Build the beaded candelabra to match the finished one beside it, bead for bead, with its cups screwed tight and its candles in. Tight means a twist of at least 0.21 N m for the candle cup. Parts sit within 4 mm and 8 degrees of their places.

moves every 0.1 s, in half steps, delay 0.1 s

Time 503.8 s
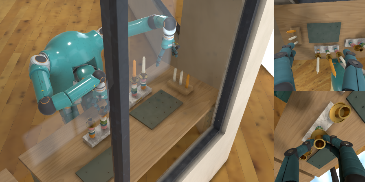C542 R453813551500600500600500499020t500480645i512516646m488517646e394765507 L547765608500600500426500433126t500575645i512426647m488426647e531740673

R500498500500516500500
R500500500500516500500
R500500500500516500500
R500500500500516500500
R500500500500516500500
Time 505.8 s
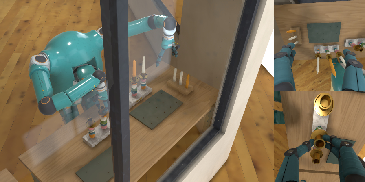C542 R453813551500600499584500446020t500480645i512516646m488517646e394765507 L547765608500600500426500433126t500575645i512426647m488426647e531740673

R500498500500516500500
R500500500500516500500
R500500500500514500500
R500500500500512500500
R500500500500508500500
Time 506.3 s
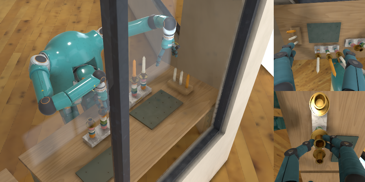C542 R453813551500600499577500436020t500480645i512516646m488517646e394765507 L547765608500600500426500433126t500575645i512426647m488426647e531740673

R500500500500506500500
R500500500500506500500
R500500500500506500500
R500500500500508500500
R500500500500510500500
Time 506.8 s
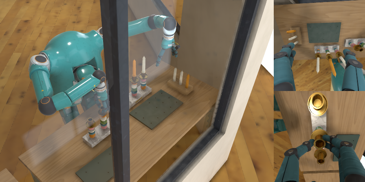C542 R453813551500600499574499432020t500480645i512516646m488517646e394765507 L547765608500600500426500433126t500575645i512426647m488426647e531740673

R500500500500514500500t500522491i500483493m500481492
R500500500500512500500
R500500500500508500500
R500500500500506500500
R500500500500506500500
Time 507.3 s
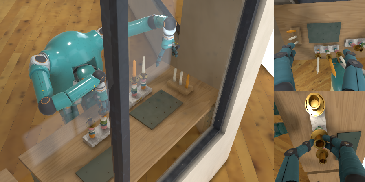C542 R453813551500600499568499427020t500480645i512516646m488517646e394765507 L547765608500600500426500433126t500575645i512426647m488426647e531740673

R500500500500508500500
R500498500500508500500
R500500500500506500500
R500500500500506500500
R498500499500506500500
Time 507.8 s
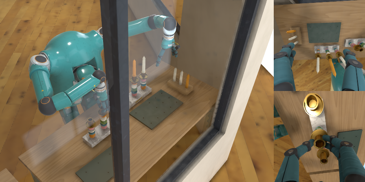C542 R453813551500600499564499423020t500480645i512516646m488517646e394765507 L547765608500600500426500433126t500575645i512426647m488426647e531740673

R498500499500506500500
R498500499500508500500
R498500499500508500500
R500500500500510500500
R500498500500514500500
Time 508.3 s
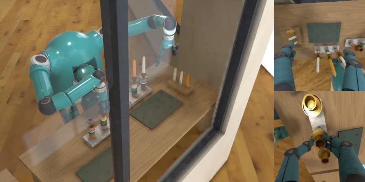C542 R453813551501600499560499420020t500480645i512516646m488517646e394765507 L547765608500600500426500433126t500575645i512426647m488426647e531740673

R500498500500512500500
R498500499500508500500
R498500499500508500500
hold
R500500500500506500500
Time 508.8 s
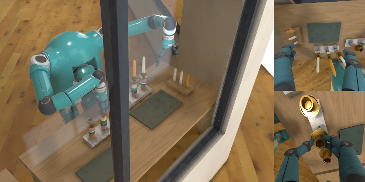C542 R453813551501600500554499416020t500480645i512516646m488517646e394765507 L547765608500600500426500433126t500575645i512426647m488426647e531740673

R500500500500508500500
R500498500500508500500
R500498500500506500500
R498500499500506500500
R498500499500506500500
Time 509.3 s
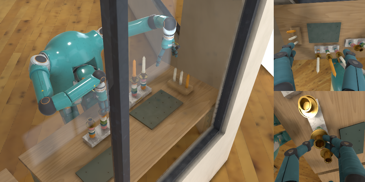C542 R453813551500600500550499413020t500480645i512516646m488517646e394765507 L547765608500600500426500433126t500575645i512426647m488426647e531740673

R500500500500508500500
R500500500500508500500
R500500500500510500500
R500500500500514500500
R500498500500518500500
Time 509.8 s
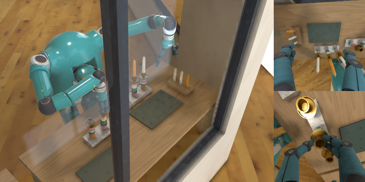C542 R454813551500600499544499410020t500480645i512516646m488517646e394765507 L547765608500600500426500433126t500575645i512426647m488426647e531740673

R500498500500518500500
R498500499500516500500
R498500499500516500500
R498500499500516500500
R498500499500516500500
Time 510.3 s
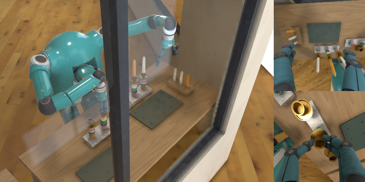C542 R454813551500600499531499405020t500480645i512516646m488517646e394765507 L547765608500600500426500433126t500575645i512426647m488426647e531740673

R498498499500516500500
R498500499500516500500
R498500499500516500500
R500500500500516500500
R500500500500512500500
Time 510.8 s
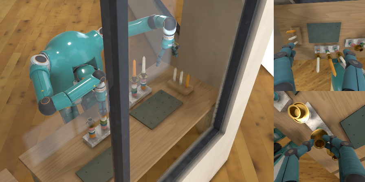C542 R454813551501600500518499402020t500480645i512516646m488517646e394766507 L547765608500600500426500433126t500575645i512426647m488426647e531740673

R500500500500508500500
R500500500500500500500
hold
hold
hold
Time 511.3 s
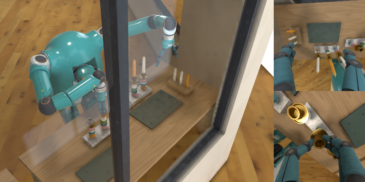C542 R454813551500600499516499401020t500480645i512516646m488517646e394766507 L547765608500600500426500433126t500575645i512426647m488426647e531740673

hold
hold
R500500500500504500500
R500500500500506500500
R500500500500508500500
R500500500500508500500
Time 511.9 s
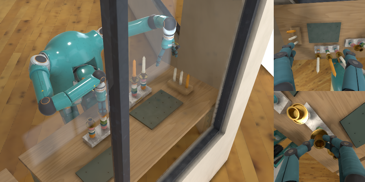C542 R454813551500600499514499401020t500480645i512516646m488517646e394766507 L547765608500600500426500433126t500575645i512426647m488426647e531740673

hold
hold
hold
hold
hold
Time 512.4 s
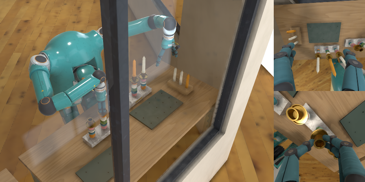C542 R454813551500600499512499401020t500480645i512516646m488517646e394766507 L547765608500600500426500433126t500575645i512426647m488426647e531740673

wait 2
Rt500518493i500487495m500484493
Rt500507498i500495498m500494498
Rt500499500i500501500m500501500
Rt500498500i500502500m500502500
Rt500497500i500503500m500503500
Rt500496500i500504500m500504500
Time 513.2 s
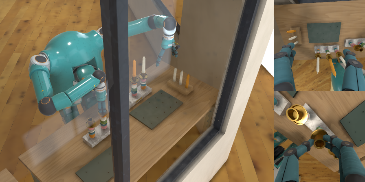C542 R454813551500600499511499401025t500477646i512519646m488520647e394766507 L547765608500600500426500433126t500575645i512426647m488426647e531740673

Rt500495500i500507500m500506500
Rt500497500
Rt500499500i500504500m500503500
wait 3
R500498500
R500492500
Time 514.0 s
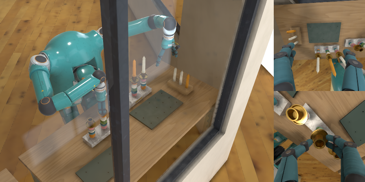C542 R454813551500600499511499401035t500473646i512525646m488525647e394766507 L547765608500600500426500433126t500575645i512426647m488426647e531740673

R500484500
R500480500
R501474498
R501470498e500468500
R501470498e496454498
